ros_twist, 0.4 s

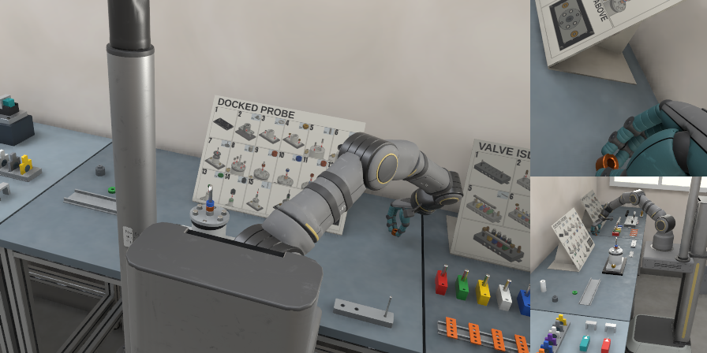R 554 -231 891, 0 0 -100, 80 60 0, 10, tips 13 27 104, 20 50 105, 5 51 105. Base. Camera -558 -126 1592, 85 19 -48, 27 -96 9

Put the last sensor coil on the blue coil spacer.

twist: {linear: {x: -0.106, y: 0.211, z: 0.098}, angular: {x: 0.00, y: 0.01, z: 0.55}}
gripper: {position: 0.000}
thumb: {thumb_x: 0.000, thumb_y: 0.000, thumb_z: 0.000}
index: {index_x: 0.000, index_y: 0.000, index_z: 0.000}
middle: {middle_x: 0.000, middle_y: 0.000, middle_z: 0.000}
cmd_vel: {linear: {x: 0.000, y: 0.000}, angular: {z: 0.000}}
